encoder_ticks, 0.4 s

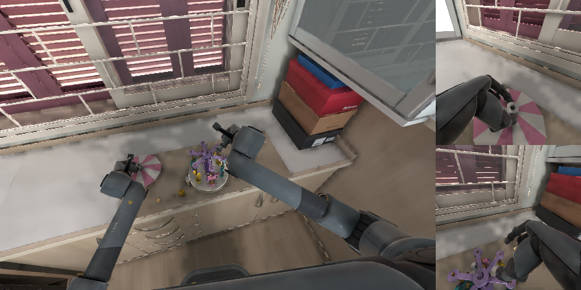R joints 16 34 -43 118 3 -75 102, 555 -77 210, 22 47 -85, 84 -53 -8, 34, tips 17 11 124, 26 79 125, 6 44 75, -13 40 67. L joints -5 17 -14 95 -16 -48 105, 577 291 72, 52 -38 -76, -47 -88 12, 9, tips 17 -28 124, 25 -63 125, 6 -45 63, -14 -42 57. Torso joints 731. Base. Camera 126 -9 731, 63 -7 -78, -12 -99 0
2236,2439,1554,3394,2080,1193,3205,34,17,11,124,26,79,125,6,44,75,-13,40,67,1989,2241,1884,3130,1870,1504,3240,9,17,-28,124,25,-63,125,6,-45,63,-14,-42,57,731,0,0,2048

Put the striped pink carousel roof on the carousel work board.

2213,2389,1507,3417,2004,1158,3259,32,17,12,124,27,78,125,6,43,75,-13,40,68,1992,2226,1885,3080,1842,1545,3259,8,16,-27,124,25,-64,125,6,-45,63,-13,-42,58,731,0,0,2048
